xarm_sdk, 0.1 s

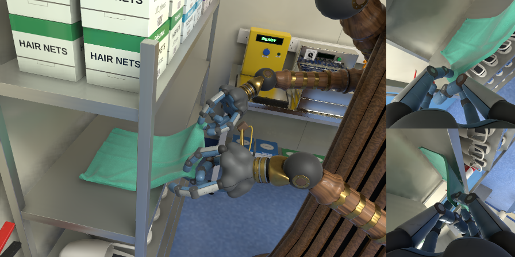R 289 -444 1052, 91 -2 -41, 2 100 0, 0, tips 0 34 122, 12 -1 179, 0 54 179, -5 0 174. L 468 -266 1057, 50 -77 -39, -84 -54 1, 18, tips 0 -34 122, 2 0 172, 0 -72 179, -14 0 181. Camera 857 203 1571, -54 -65 -54, -81 57 12
right.set_servo_cartesian([288.8, -444.1, 1052.3, 180.0, 65.9, 178.7])
right.set_gripper_position(2)
right.move_thumb(0.0, 34.4, 121.6)
right.move_index(12.4, -0.7, 178.6)
right.move_middle(0.0, 54.4, 179.0)
right.move_ring(-4.9, 0.2, 173.5)
left.set_servo_cartesian([467.8, -266.2, 1056.8, 179.2, -67.1, -56.3])
left.set_gripper_position(79)
left.move_thumb(0.0, -34.4, 122.0)
left.move_index(2.1, 0.1, 171.7)
left.move_middle(0.0, -72.2, 179.3)
left.move_ring(-14.0, -0.1, 181.1)

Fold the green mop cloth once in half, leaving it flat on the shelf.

right.set_servo_cartesian([289.0, -444.2, 1072.4, 180.1, 65.9, 178.8])
right.set_gripper_position(5)
right.move_thumb(0.0, 34.3, 121.7)
right.move_index(-3.1, -0.4, 169.2)
right.move_middle(0.0, 54.7, 179.1)
right.move_ring(0.6, -0.4, 170.8)
left.set_servo_cartesian([468.0, -266.2, 1076.6, 179.2, -67.1, -56.4])
left.move_thumb(0.0, -34.8, 122.5)
left.move_index(-2.7, 0.0, 168.4)
left.move_middle(0.0, -72.2, 179.2)
left.move_ring(-9.4, -0.1, 178.9)
